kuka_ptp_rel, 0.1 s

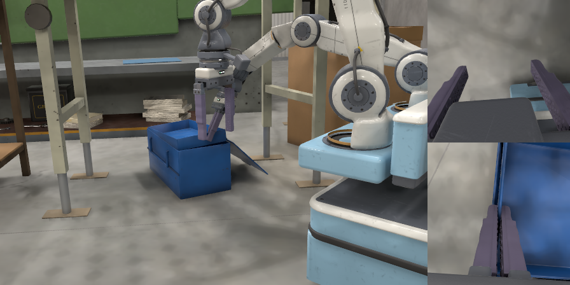R joints -2 66 57 35 53 97, 892 -47 198, 14 47 -87, 91 -40 -7, 3. L joints 23 4 129 0 47 -23, 551 300 343, 0 0 -100, 0 -100 0, 80. Torso joints 35. Camera -80 1011 580, 64 -72 -27, -75 -66 -3

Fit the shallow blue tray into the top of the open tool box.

R: PTP_REL {A1 0.45, A2 0.98, A3 -1.37, A4 0.80, A5 1.54, A6 0.16}
R: GRIP(0.2)
